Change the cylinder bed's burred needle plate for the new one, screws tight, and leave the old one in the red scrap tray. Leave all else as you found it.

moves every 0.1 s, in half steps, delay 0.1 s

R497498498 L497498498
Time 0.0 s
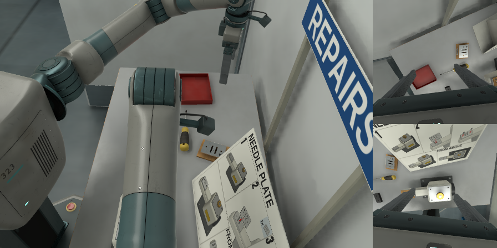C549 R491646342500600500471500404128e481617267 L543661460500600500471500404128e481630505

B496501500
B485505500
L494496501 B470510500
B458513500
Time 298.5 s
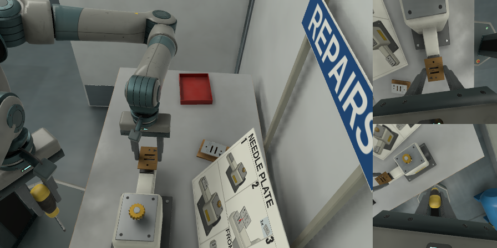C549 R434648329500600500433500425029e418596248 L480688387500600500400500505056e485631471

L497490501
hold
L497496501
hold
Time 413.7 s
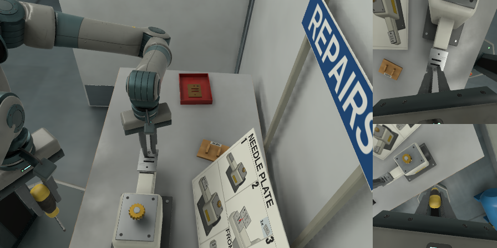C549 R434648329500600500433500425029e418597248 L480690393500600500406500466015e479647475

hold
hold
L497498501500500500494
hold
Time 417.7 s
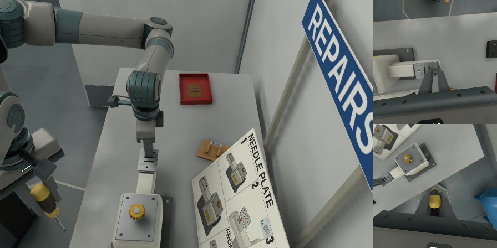C549 R434648329500600500433500425029e418597248 L480690394500600501498499600015e481639476

L498472499e511458502
L499462502500498500500e512442503
L498460511500492500500e507450512
L496468521500484500500
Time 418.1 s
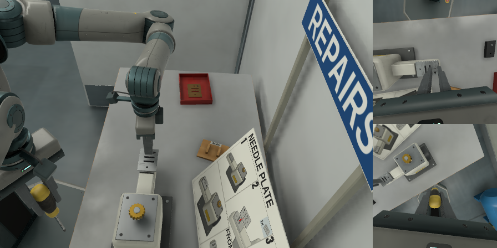C549 R434648329500600500433500425029e418597248 L480685394500600501497499600019e483634477

L494480534500476500500
L490492544500470500500
L491498549500466500500
L490502551500464500500
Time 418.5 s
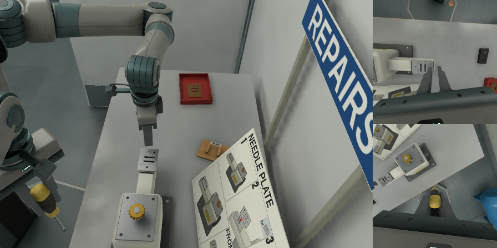C549 R434648329500600500433500425029e418596248 L479682400500600501483499598019e482629482

L492502552500464500500
L491504554500464500500
L492504552500466500500
L494506552500466500500
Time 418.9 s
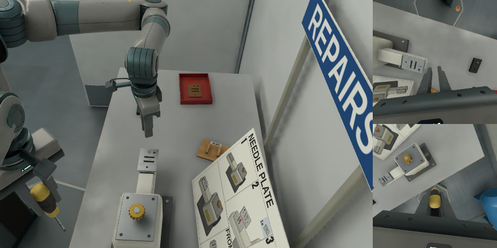C549 R434648329500600500433500425029e418597248 L478683407500600500464500593019e477630491

L494506552500464500500
L492506552500464500500
L490504551500464500500
L488502550500464500500
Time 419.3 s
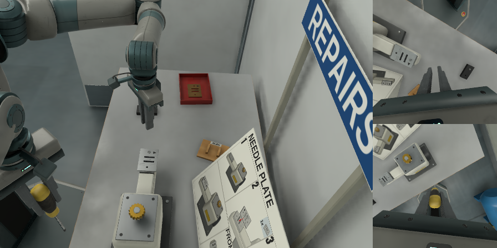C549 R434648329500600500433500425029e418597248 L477685417500600500443500582019e472630500

L488500550500464500500
L487500552500466500500
L489502553502466501500
L491508554502464501500
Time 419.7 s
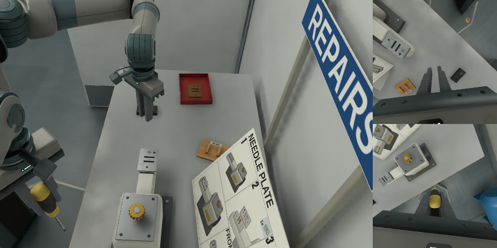C549 R434648329500600500433500425029e418597248 L475685426500600500427500569019e466629509

L489516555500464500500
L487526559500464500500
L486532560500466500500
L485534562501466498500
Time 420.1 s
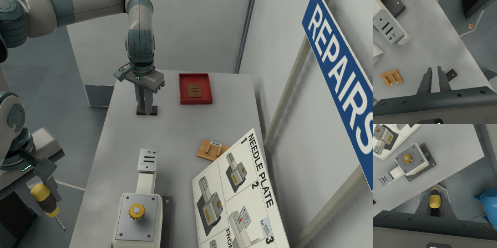C549 R435648329500600500433500425029e418597248 L474688436499600500414500551019e458628518

L483534561501464498500
L482532563500464500500
L482534563500464500500
L483534561500464500500
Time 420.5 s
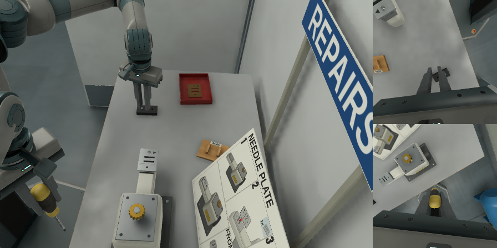C549 R435648329500600500433500425029e418597248 L472695447500600500405500532019e448627527

L482536560500464500500
L480534559500466500500
L481536554502468501500
L483536547502474501500
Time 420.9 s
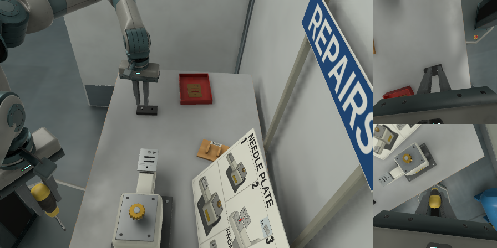C549 R435648329500600500433500425029e418597248 L469701457500600499401500512019e437624535

L490540529501482498500
L493540514501490498500
L497534505
L499522502500498500500
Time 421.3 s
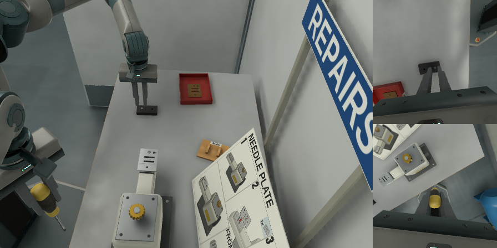C549 R434648329500600500433500425029e418597248 L467707462500600500400500501019e432623538

L499512502
hold
hold
hold
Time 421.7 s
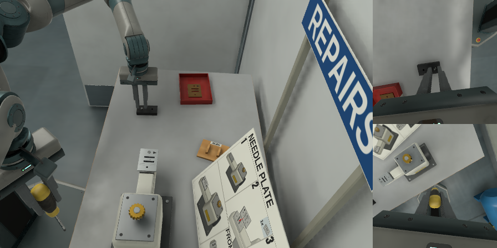C549 R435648329500600500433500425029e418597248 L467711463499600500400499501019e432624538

hold
hold
hold
L499496497
hold
hold
hold
hold
L497498498
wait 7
L498502499
L498504499
L498506499
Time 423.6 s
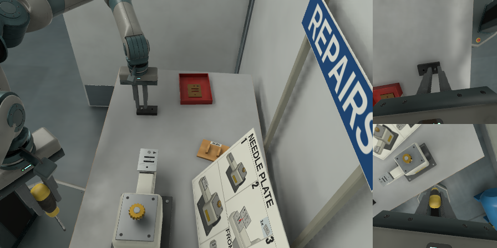C549 R435648329500600500433500425029e418597248 L467711462500600500400500501019e432624538

L498504499
L498504499
L498504499
hold
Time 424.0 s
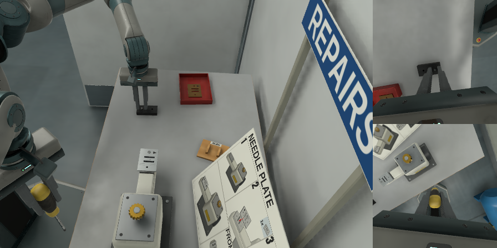C549 R435648329500600500433500425029e418597248 L468712462500600500400500501019e432624537

L498502499
hold
L497502498
hold
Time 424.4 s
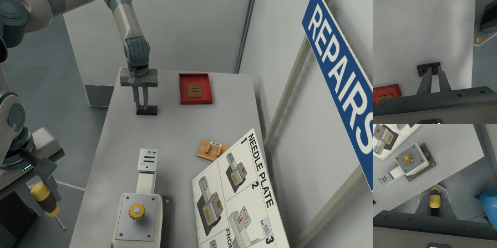C549 R435648329500600500433500425029e418597248 L468713463500600500400500501019e432624537

hold
L497500501
L497500501
L497502501
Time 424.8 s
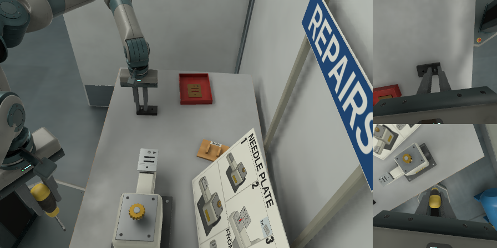C549 R435648329500600500433500425029e418597248 L468713462500600500400500501019e433625537

hold
L497502501
L497502501
L498498499
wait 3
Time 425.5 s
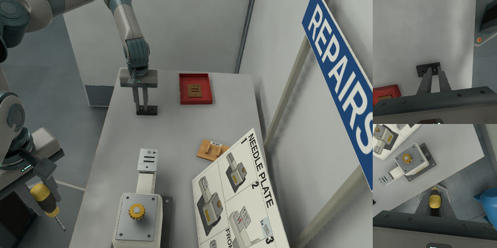C549 R435648329500600500433500425029e418597248 L467714463500600500400500501019e432625537

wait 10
L497496501
L497496501500500500481
hold
hold
hold
hold
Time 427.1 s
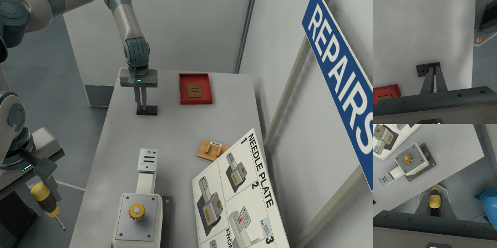C549 R435648329500600500433500425029e418597248 L467713463499600500400499501008e432625537

hold
L497494498
L497488498
L498476499
L498462499
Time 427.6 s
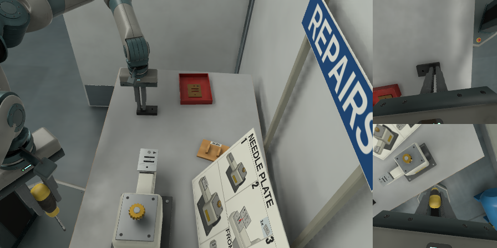C549 R435648329500600500433500425029e418597248 L467713463499600500400499501008e432624538

L499448497
L500438493
L504436476
L506438458500502500500
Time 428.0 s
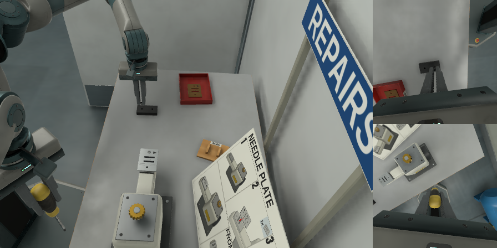C549 R434648329500600500433500425029e418597248 L467704462500600500400500500008e431622538

L510444442
L511450433500504500500
L512452428
L510452427500504500500
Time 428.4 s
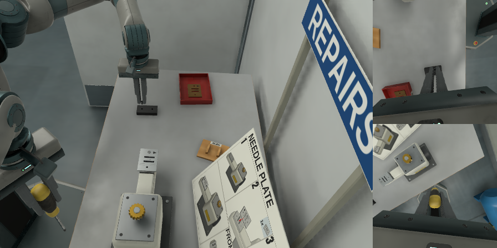C549 R435648329500600500433500425029e418597248 L470695452500600500400500502008e439624534

L509450425
L509452425500504500500
L511452423
L512456424500504500500e577504421
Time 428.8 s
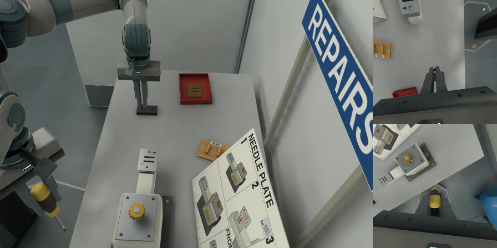C549 R435648329500600500433500425029e419597248 L471688441500600500400500504008e452628524

L513464420e575502420
L513476415
L511486411
L509494410
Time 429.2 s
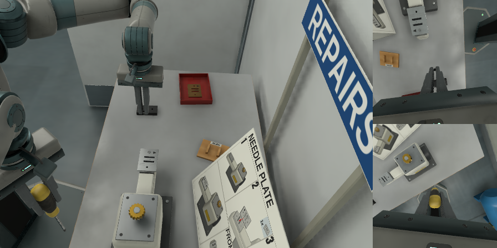C549 R434648329500600500433500425029e419597248 L474681426499600500400499505008e464629511

L508496409e560496410
L507498411e555484414
L509498410
L512498410
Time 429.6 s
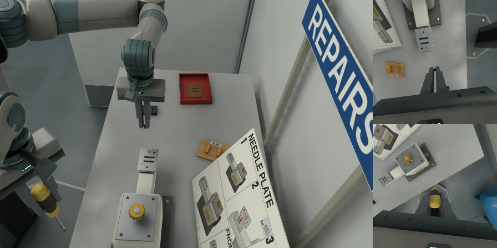C549 R435648329500600500433500425029e419597248 L476681410499600500400499505008e475629496

L510500413e539498408
L508500416e536480413
L509498417e533474418
L509496417e528484418
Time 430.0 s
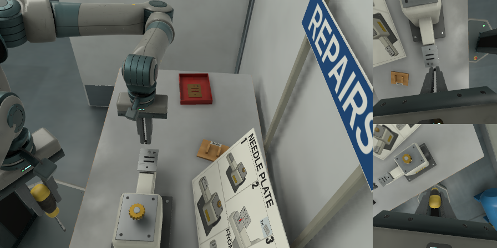C549 R435648329500600500433500425029e419596248 L478681395499600500400499505008e482627481

L507502425
L504510436
L501520455
L498524470
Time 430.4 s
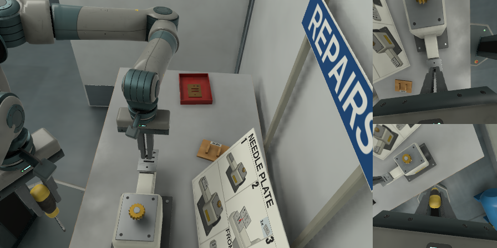C549 R434648329500600500433500425029e418596248 L480682383499600500400499505008e487626468

L497522486
L497516493
hold
hold
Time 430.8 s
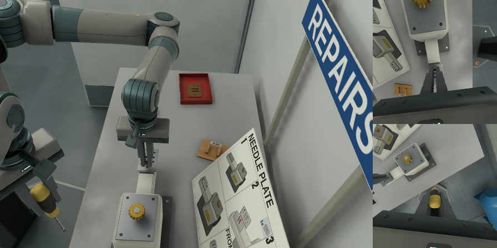C549 R434648329500600500433500425029e418596248 L480686380500600500400500505008e487628464

L499500502
hold
hold
hold
L498498499
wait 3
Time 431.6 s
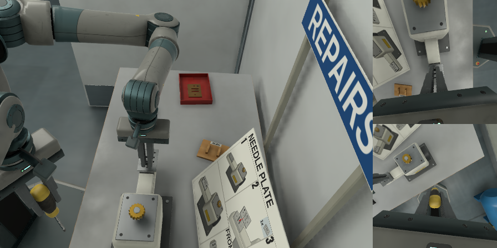C549 R434648329500600500433500425029e418596248 L480686380500600500400500505008e487629464

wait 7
L498500503
hold
L496502502
L496502502
L496502502
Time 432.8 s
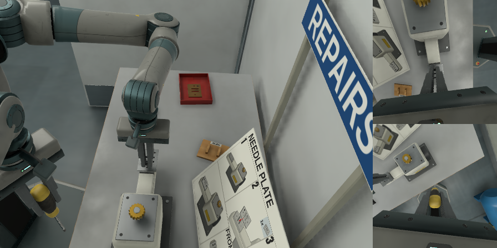C549 R434648329500600500433500425029e418596248 L480687380500600500400500505008e487629464

L496502502
hold
hold
hold
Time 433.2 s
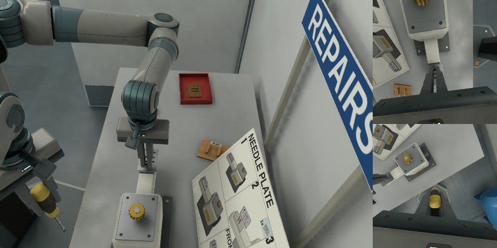C549 R434648329500600500433500425029e418596248 L479687380500600500400500505008e487629465

hold
hold
hold
L498498503
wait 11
L498498499
hold
hold
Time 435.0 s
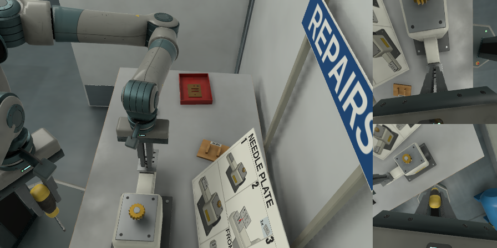C549 R434648329500600500433500425029e418596248 L479687381500600500400500505008e487629465

L500500500
hold
L498500499
hold
hold
